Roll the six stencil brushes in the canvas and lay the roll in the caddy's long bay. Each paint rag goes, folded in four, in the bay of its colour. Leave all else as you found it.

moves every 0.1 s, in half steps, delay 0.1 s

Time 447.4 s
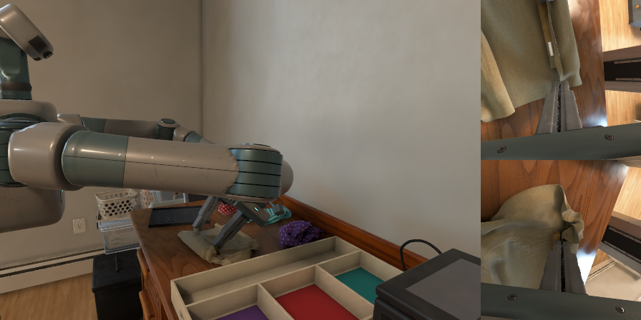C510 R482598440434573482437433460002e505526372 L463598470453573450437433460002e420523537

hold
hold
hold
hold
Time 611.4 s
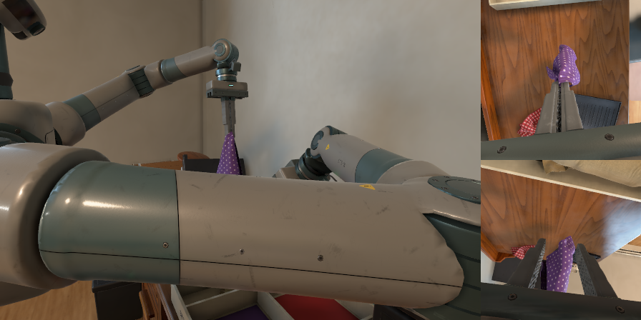C510 R520564427462571559415500447050e543524302 L491522474507599488415500447002e406476504

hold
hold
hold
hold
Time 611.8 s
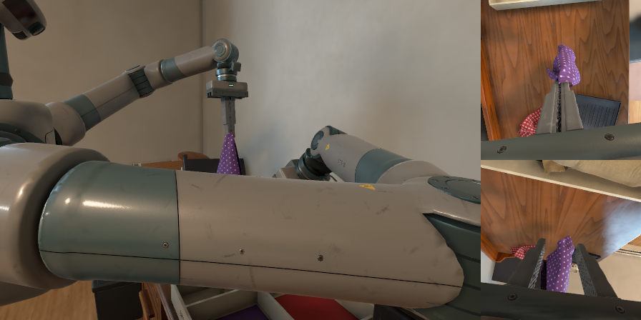C510 R520564427462571559415500447050e543524302 L491522474507599488415500447002e406476504

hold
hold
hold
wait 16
R502506517505498503490
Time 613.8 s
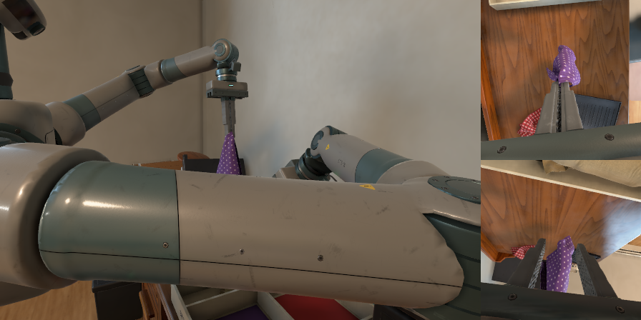C510 R520564427462571559415500447050e543524302 L491522474507599488415500447002e406476504

R504514539511494506500
R506524565517490511500
R501528581520488513500 L498500499
R497530589524488515500
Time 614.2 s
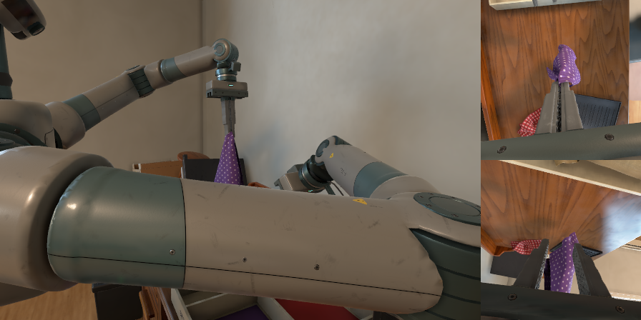C510 R521567435456565562418499443040e543529307 L491522474507599489415500447002e406476504

R488528592524488515500
R482524591523488517500
R479520589523488517500
R479516575519490515500
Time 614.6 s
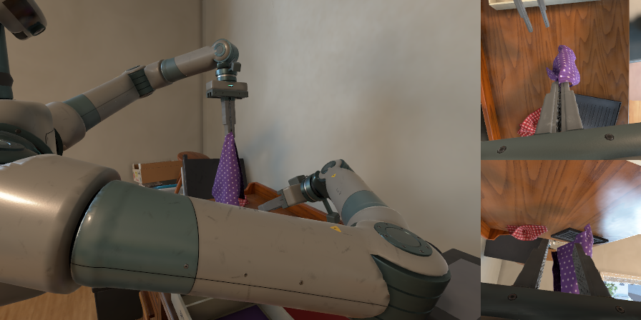C510 R519573454443548566424499435040e540546326 L491522474507599489415500447002e406476504

R483512557515494510500
R487506532
R493500512504500502500
hold
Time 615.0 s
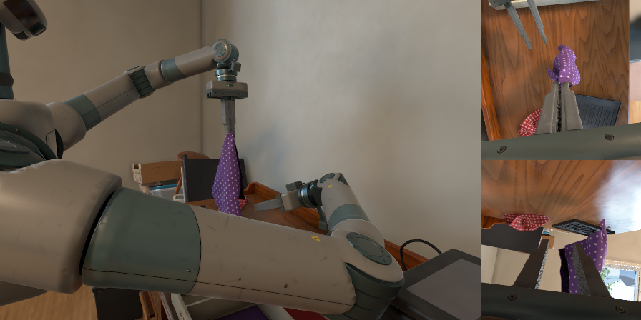C510 R517574462439541567426500433040e537552334 L491522474507599488415500447002e406476504

hold
hold
R489492508504500502486
R480484516505502503500
R468478530508502507500
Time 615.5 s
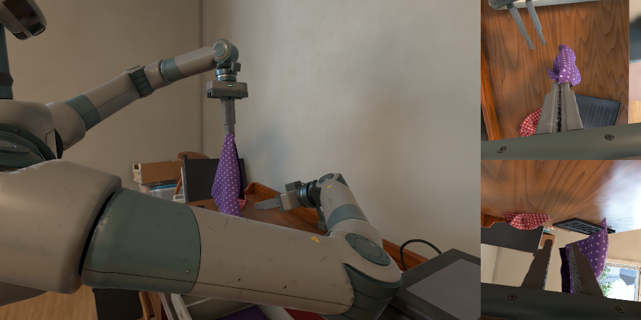C510 R516574463438540568426500433026e537552334 L491522474507599488415500447002e406476504

R461478538511504508500e489514524
R457486545512504511500
R458492548511504508500
R458502548
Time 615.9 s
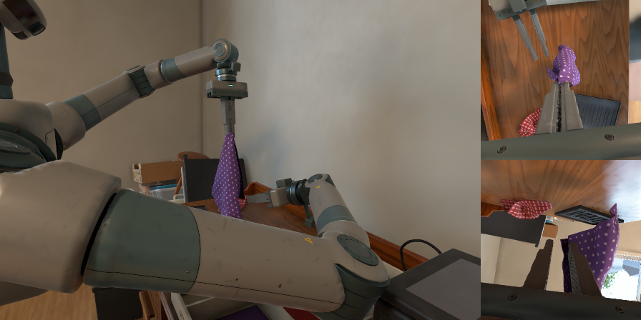C510 R509571470438532571425500434026e535555338 L491522474507599488415500447002e406476504

R459508546504502502500
R466512536
R472512526
hold
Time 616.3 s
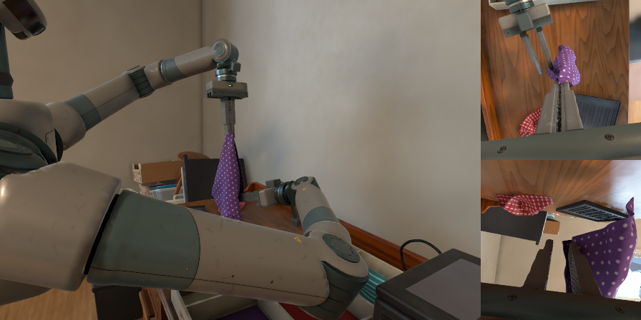C510 R502573479438530573424500435026e531558346 L491522474507599488415500447002e406476504

R491502504
hold
hold
hold
